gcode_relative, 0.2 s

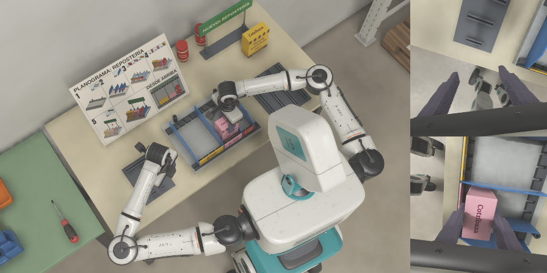R 472 25 130, -1 0 -100, 99 16 -1, 49. L 350 329 192, 0 0 -100, 58 -81 0, 80. Base. Camera -216 402 1852, 36 -15 -92, -44 -90 -3

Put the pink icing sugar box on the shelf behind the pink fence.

T1 G91 G1 X-0.4 Y0.2 Z-3.9 A-0.3 B-0.4 C0.5 S40.3
